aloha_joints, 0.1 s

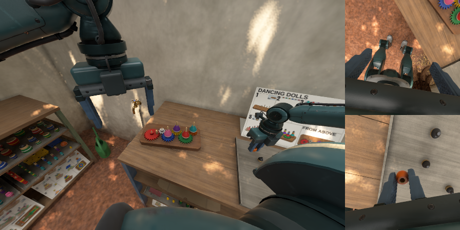R joints 49 109 -75 116 90 -63 25, 259 -508 96, 0 0 -100, -27 -96 0, 22. L joints 110 12 -75 96 -67 106 -89, 352 -14 376, 0 0 -100, 0 -100 0, 110. Torso joints 469. Base. Camera 108 -33 550, 72 -30 -62, -39 -92 0
[1.921, 0.203, -1.306, 1.683, -1.177, 1.847, -1.558, 1.00, 0.854, 1.895, -1.311, 2.025, 1.578, -1.095, 0.436, 0.20, 0.469, 0.000, 0.000, 0.000]

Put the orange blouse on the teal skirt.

[1.921, 0.202, -1.306, 1.681, -1.177, 1.848, -1.560, 1.00, 0.877, 1.858, -1.214, 2.036, 1.594, -1.211, 0.471, 0.13, 0.469, 0.000, 0.000, 0.000]
